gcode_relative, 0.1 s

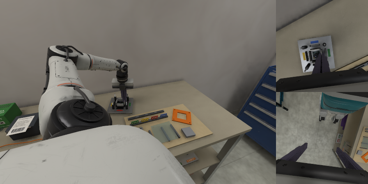R 371 -104 1205, 0 0 -100, 0 100 0, 128. L 236 727 905, 4 10 -99, 94 -35 0, 2. Base. Head 70 33. Camera 101 84 1393, 29 79 -54, 94 -34 0

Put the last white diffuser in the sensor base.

T2 G91 G1 X0.3 Y-0.4 Z-1.5 A0.0 B0.0 C0.0 S0.0
